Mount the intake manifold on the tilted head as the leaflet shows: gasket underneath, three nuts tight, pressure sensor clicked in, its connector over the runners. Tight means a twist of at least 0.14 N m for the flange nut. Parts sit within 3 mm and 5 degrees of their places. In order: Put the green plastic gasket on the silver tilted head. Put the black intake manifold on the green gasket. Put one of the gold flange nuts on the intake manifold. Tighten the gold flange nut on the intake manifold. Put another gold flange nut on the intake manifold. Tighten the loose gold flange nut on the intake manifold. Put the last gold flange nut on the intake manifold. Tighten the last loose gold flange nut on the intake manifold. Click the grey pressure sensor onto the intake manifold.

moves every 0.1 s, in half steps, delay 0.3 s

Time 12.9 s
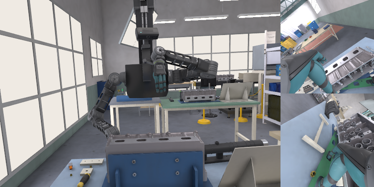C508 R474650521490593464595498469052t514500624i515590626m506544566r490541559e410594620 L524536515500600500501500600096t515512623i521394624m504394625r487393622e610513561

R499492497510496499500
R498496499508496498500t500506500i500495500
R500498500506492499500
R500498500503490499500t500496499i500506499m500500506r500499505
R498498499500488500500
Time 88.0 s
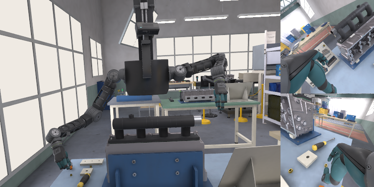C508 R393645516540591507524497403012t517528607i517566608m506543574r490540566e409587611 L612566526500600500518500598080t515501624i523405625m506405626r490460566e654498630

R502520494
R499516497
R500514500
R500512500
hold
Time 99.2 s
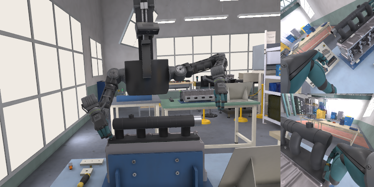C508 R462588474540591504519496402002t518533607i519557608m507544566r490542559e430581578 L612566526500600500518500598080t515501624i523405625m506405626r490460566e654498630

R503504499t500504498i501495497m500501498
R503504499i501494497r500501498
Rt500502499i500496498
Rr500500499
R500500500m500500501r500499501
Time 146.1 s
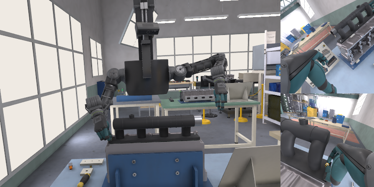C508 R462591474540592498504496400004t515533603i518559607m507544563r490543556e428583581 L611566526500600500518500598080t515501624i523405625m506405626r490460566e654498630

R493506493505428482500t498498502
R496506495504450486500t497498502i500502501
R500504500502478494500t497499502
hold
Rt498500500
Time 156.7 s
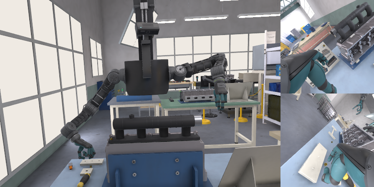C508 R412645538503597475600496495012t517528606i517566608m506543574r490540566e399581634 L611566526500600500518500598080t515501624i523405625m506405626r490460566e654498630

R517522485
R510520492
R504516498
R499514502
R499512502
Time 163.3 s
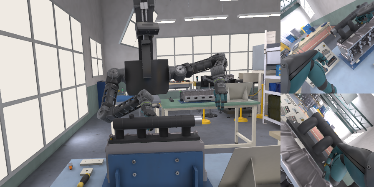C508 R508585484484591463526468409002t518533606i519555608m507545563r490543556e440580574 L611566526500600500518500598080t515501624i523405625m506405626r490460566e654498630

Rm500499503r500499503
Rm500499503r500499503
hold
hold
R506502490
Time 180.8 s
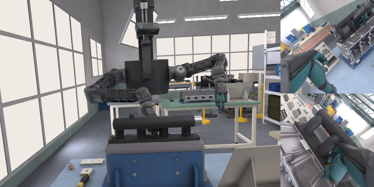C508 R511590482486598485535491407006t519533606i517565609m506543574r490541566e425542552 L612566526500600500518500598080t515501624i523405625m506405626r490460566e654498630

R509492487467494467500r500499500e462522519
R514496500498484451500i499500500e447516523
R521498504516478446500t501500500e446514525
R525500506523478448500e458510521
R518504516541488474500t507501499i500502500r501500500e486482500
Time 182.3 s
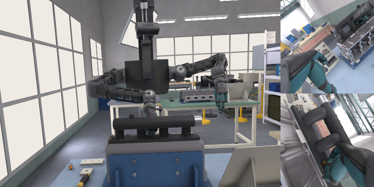C508 R508589478468589466533477409005t517533606i518562608m506543574r490540566e430534549 L612566526500600500518500598080t515501624i523405625m506405626r490460566e654498630

R525500506523480448500t503501500e455512521
R518504516541490474500t506501499r501500500e486506507
R508510524554496504500t508502499i499501500e519488489
R496506514533502533500t503501499e538468477
R480500502501506550500t501500500e547466475
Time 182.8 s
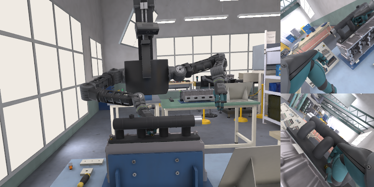C508 R512589479509595469533468411005t513532607i518561608m506543574r490541566e418538554 L611566526500600500518500598080t515501624i523405625m506405626r490460566e654498630

R475500494484506559500t499500500e554466475
R468500487476508556500i500498499
R481494478459506531500
R500490474446502496500i501496499
R509492487467494467500i500498500r499500500
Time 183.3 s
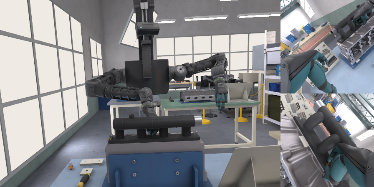C508 R509590481476595481534490407006t518533606i517565609m506543574r491540566e427533549 L612566526500600500518500598080t515501624i523405625m506405626r490460566e654498630

R514496500498484451500i500499500e447516520
R521498504516478446500t501500500
R525500506522480450500i500501500
R516506515541490474500t507501499e482508510
R510510525555496499500i499502500
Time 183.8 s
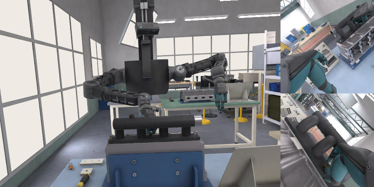C508 R510588478492591460533465412005t514532607i518560608m506543574r490540566e423535551 L611566526500600500518500598080t515501624i523405625m506405626r490460566e654498630

R502508520543498511500
Rt500501500i499500500r501500500
R496502502t499500500i500499500
hold
hold
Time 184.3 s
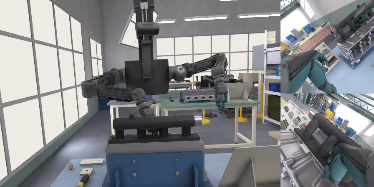C508 R513590483505600492535491407005t519533606i518562608m506543574r489540566e420534552 L612566526500600500518500598080t515501624i523405625m506405626r490460566e654498630

R490500494492502523500
R482500491483504546500
R476498489478506557500
R467498488475508558500i500501500
R465494480470502550500e537476486
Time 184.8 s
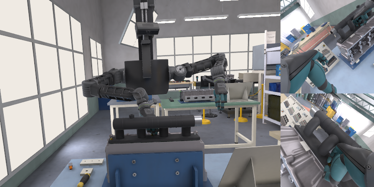C508 R512590483495599489536492407004t518533606i518561608m506543574r490540566e422533551 L612566526500600500518500598080t515501624i523405625m506405626r490460566e654498630

R468490472469494542500i500500501
R467486474478490538500
Ri499503503
Ri499504503
Rt498503499i499505504
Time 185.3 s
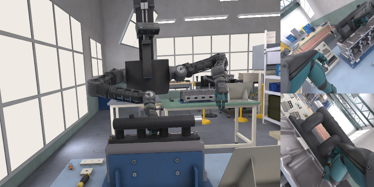C508 R512591482480594471526476406005t519531607i519559605m506543574r490540566e429532548 L613566527500600501518499598080t515501624i523405625m506405626r490460566e654498630

hold
Rt498504499i499506505
R466484478494490532500i498507505
R471482479500490526500t497504498i498508505
R475482479506492516500t497505498i498508506
R479482482509494508500i498509506
R483482482510496504500i498509506
R484484480506498506500t499504497i498510505
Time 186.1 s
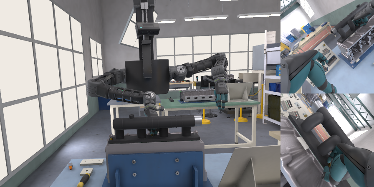C508 R512591482480594471526477406005t518531607i519559606m506543574r490540566e429532548 L613566527500600501518499598080t515501624i523405625m506405626r490460566e654498630

Rt500502499
R484486480t502498500i498511504
Rt502497501
R486488481t501497501i497512504
R489492488500500504500i497513504
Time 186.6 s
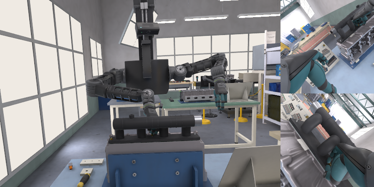C508 R512590482484596478527482405000t516536605i518559608m506543574r490540566e428532549 L612566527500600501518499598080t515501624i523405625m506405626r490460566e654498630

R494496494500500500500
R498498496i498513504
R499498497501500503500i498511503
R508500503i500498498
R508500505i501493497
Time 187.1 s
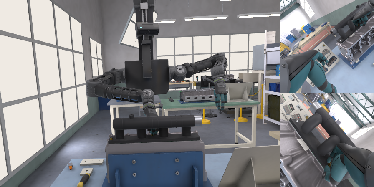C508 R512590482485596478527482405005t517533606i518562608m506543574r490540566e428533549 L612566527500600500518500598080t515501624i523405625m506405626r490460566e654498630

R510496504i501491497
R510492504i501492497
R507490504i501494498
R507488504
Ri501496498
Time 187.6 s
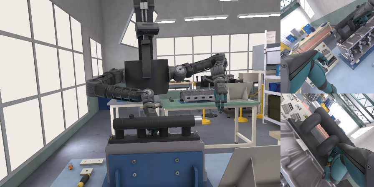C508 R512590482484596478526482405007t517532606i517566609m506543574r490540566e428533549 L611566526500600500518500598080t515501624i523405625m506405626r490460566e654498630

hold
hold
hold
R498496496494496510500i500501501e508486495
R490494489488494519500
R485494486485494524500
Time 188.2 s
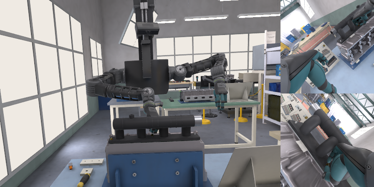C508 R512588482484596478526483405004t517533606i518560607m506543574r490540566e428532549 L611566526500600500518500598080t515501624i523405625m506405626r490460566e654498630

R484496485487496525500
R489504491491498518500
R494510494493498507500
R498506492482500498500
R503498488474498488500
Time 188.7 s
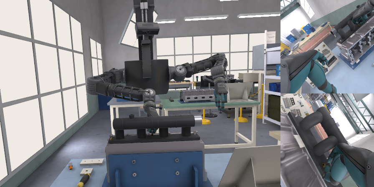C508 R509587479471590469532479408004t517533606i518561608m506543574r490540566e430529548 L612566526500600500518500598080t515501624i523405625m506405626r490460566e654498630

R511498498488492471500e466512512
R517498506507484455500e448512519
R525498506518478445500t502501500i499501500e443516523
R529500507524478447500t504501500
R524504515541488474500t507501500e483506508
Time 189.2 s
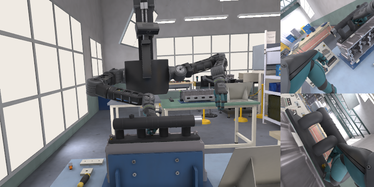C508 R509588477477587457533465412004t515532606i519560608m506543574r490540566e428531549 L612566526500600500518500598080t515501624i523405625m506405626r490460566e654498630

R515508524554496504500i499502500e518486490
R499506513534504531500t504501499i500501500e543466478
R482502503503506547500t500500499i500500501e551462476
R480500494485506557500t499500500i500499500e557466477
R475498491478506557500e551474483
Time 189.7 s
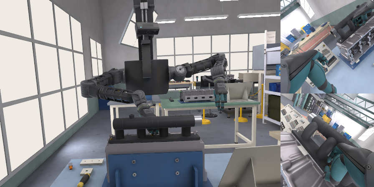C508 R514590481506599484534483408005t518533607i518561608m506543574r490540566e420533552 L612566526500600500518500598080t515501624i523405625m506405626r490460566e654498630

R486494484461506532500e533490490
R501490477444504498500i500497499
R513490487464494467500i500499500
R519496500498484451500
R523498505516478446500e437516524
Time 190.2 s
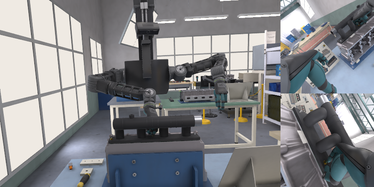C508 R508589479467590472534483407005t517533606i518562608m506543574r490540566e432526547 L612566526500600500518500598080t515501624i523405625m506405626r490460566e654498630

R527498506522478447500t505501499
R522502514537488469500e476508511
R515508524553496498500t509502499i499502500e512506496
R500508514539502528500t504501499i500501500e536494485
R483502504509504546500t500501500
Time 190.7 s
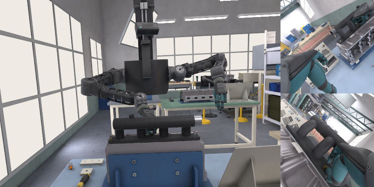C508 R512589478505594465533466412005t510532607i518560608m506543574r490540566e419531552 L611566526500600500518500598080t515501624i523405625m506405626r490460566e654498630

R480500494488506556500t499500500
R477498492480506558500
R482498491474506540500i500497498
R493496488470504514500i500497499e515494495
R501496491475500498500
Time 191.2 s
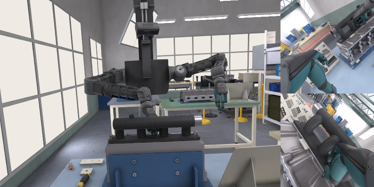C508 R510590482483597484534491407005t518533606i518564609m506543574r490540566e427529549 L612566526500600500518500598080t515501624i523405625m506405626r490460566e654498630

Ri500499500
hold
hold
R500500500
hold
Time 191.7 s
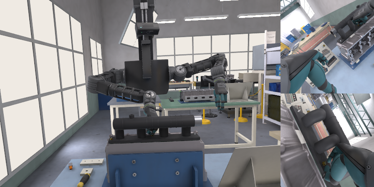C508 R508588479467588466534478409004t517533606i518561608m506543574r490540566e431527547 L611566526500600500518500598080t515501624i523405625m506405626r490460566e654498630

hold
R499498494489500495500
R500496488476500489500
R504498493483494475500
R515500502503486459500
R520498506516480449500e444512521
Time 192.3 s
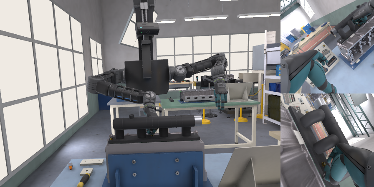C508 R508588478469587462534472410004t517533606i518561608m506543574r490540566e431527547 L612566526500600500518500598080t515501624i523405625m506405626r490460566e654498630

R527498506521478445500i500501500e447514523
R523502512534486465500t506500500e473510513
R514508523551494495500t508501499r499500501e508492495
R503510518544502521500t508501499e533468481
R485502505514506542500t501501500
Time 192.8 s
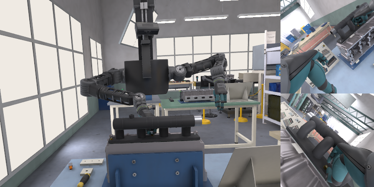C508 R512589479508594467533466412005t510532607i518560608m506543574r490540566e419532552 L611566526500600500518500598080t515501624i523405625m506405626r490460566e654498630

R477500495491506556500t499500500
R475498491480506561500r501500500
R476496485468506546500i500496498
R493492477448506512500i500496499e514502497
R507490481453500477500i500498500e476516508
